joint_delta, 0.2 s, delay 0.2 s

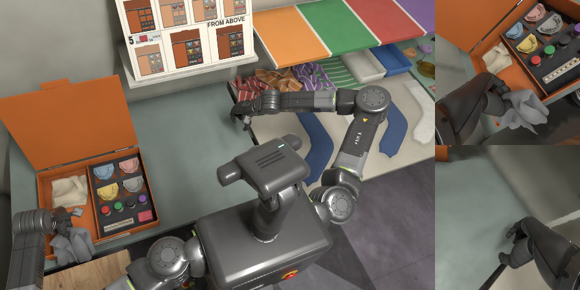R joints 117 49 -124 112 -104 43 -135, 486 -173 898, -10 0 -100, 90 42 -9, 25, tips 14 19 124, 15 74 125, 6 44 74, -10 40 66, -21 39 59. L joints 87 110 -88 117 88 -67 7, 272 506 887, -34 0 -94, -94 1 34, 1, tips 14 -40 123, 22 -56 124, 4 -55 124, -13 -52 122, -28 -53 109. Torso joints 250. Base. Camera -114 215 1901, 46 -23 -86, -34 -94 7

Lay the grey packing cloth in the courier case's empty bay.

Rt500500500i500500500m500500500r500500500l501501499 L485453488468485511518499t502486495i499508497m500503499r500500500l500500500 B500500500
